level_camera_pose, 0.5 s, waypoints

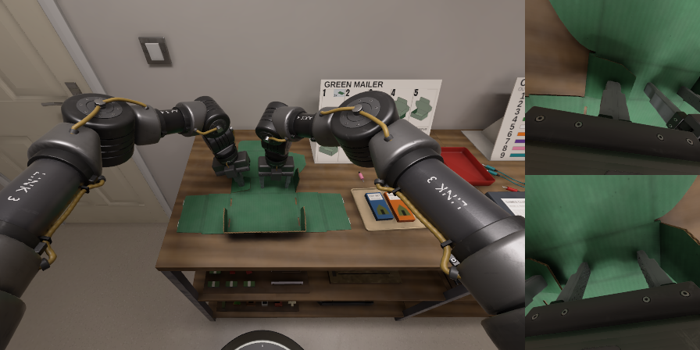R 42 613 499, 0 100 4, 100 0 1, 75. L -75 602 499, 24 97 0, 97 -24 1, 0. Base. Head 0 49. Camera 628, 0 75 66, 100 0 0
R511653375500600504600500501075 L481650375524597500597476501000 B500500500 E500500

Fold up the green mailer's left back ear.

R510657375500600504600500501075 L475643375523597500597477501000
